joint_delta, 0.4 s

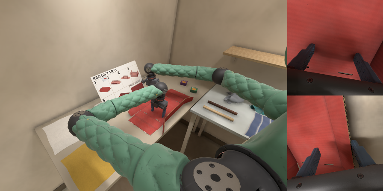R joints 80 23 -86 74 90 -105 -63, 866 -83 55, -31 -14 -94, 86 39 -34, 67. L joints 73 29 -86 108 -106 90 13, 684 -12 15, 0 0 -100, -91 -42 0, 85. Torso joints 626. Base. Camera 50 419 701, 73 -36 -58, -42 -91 3

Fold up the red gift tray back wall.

R528521464539538516517499 L495500496497494495500501 B500500500
